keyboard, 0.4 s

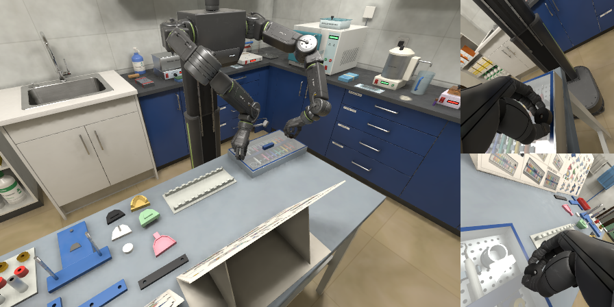R 51 590 775, 1 100 0, -44 0 -90, 16, tips 16 25 104, 20 52 105, 5 55 105, -9 37 47, -18 35 43. L 302 590 941, 0 100 1, 90 0 -44, 18, tips 12 -25 104, 20 -56 104, 6 -54 105, -9 -36 47, -18 -35 43. Base. Camera 647, 0 60 80, 100 0 0

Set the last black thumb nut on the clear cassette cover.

R> d1 r1 thumb 0 -20 7 index 2 11 3 middle 0 13 5 L> r1 thumb -3 21 8 index 2 -12 4 middle 0 -8 3
